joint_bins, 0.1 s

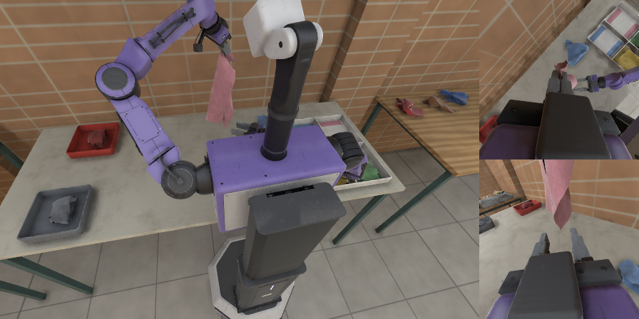R joints 13 43 134 128 -164 -24 36, 468 -2 963, 66 74 -14, 74 -67 0, 44. L joints 132 29 83 82 -36 -86 20, 549 28 1295, 41 -42 -81, -84 -52 -15, 6. Torso joints 754. Base. Camera -306 190 1667, 63 -17 -76, -23 -97 3

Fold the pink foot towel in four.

128 128 128 128 128 128 128 119 128 128 128 128 128 128 128 5 128 128 128 128
